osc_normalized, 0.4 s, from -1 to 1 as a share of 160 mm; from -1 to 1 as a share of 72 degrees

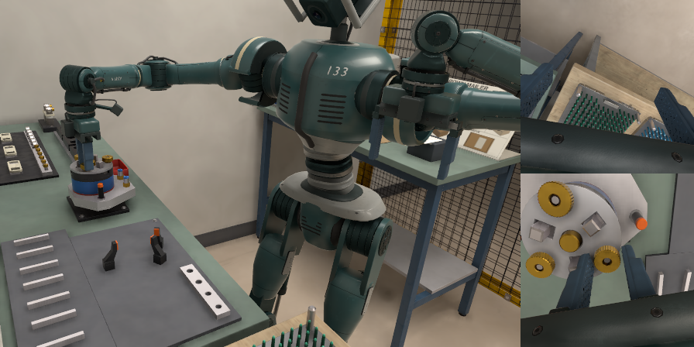R 445 -433 134, 0 0 -100, 18 98 0, 32. L 253 291 302, 0 0 -100, 0 100 0, 110. Base. Camera 934 519 536, -72 -58 -38, -64 76 6

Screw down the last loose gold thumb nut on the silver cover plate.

[0.003, 0.002, 0.000, 0.001, 0.000, 0.020, 0.43, 0.000, 0.000, 0.000, 0.000, 0.000, 0.000, -1.00, 0.000, 0.000, 0.000]
